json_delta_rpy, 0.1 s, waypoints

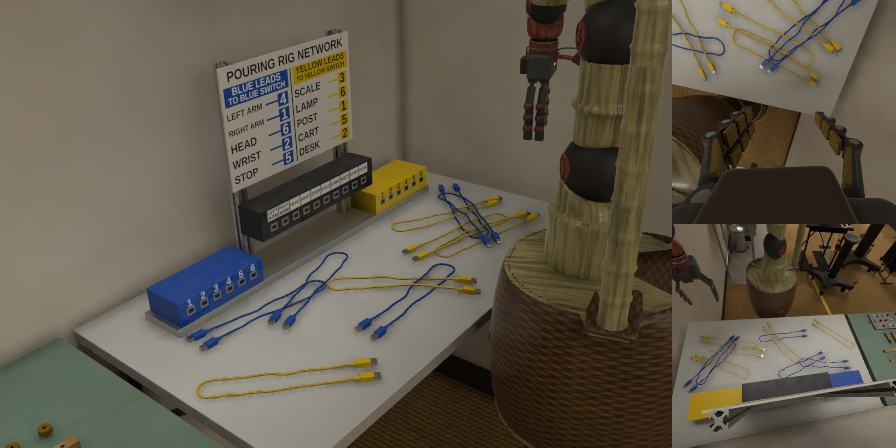R 211 -427 297, -1 0 -100, 0 -100 0, 98. Base. Camera -66 1212 864, 40 -80 -44, -90 -42 -6

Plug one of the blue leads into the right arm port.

{"arm": {"position": {"x": 17.8, "y": 14.1, "z": -7.6}, "rotation": {"roll": 0.3, "pitch": -0.4, "yaw": 0.2}, "grip": 0.68}, "base": {"forward": 0.7, "left": -0.3, "turn_left": 0.0}}
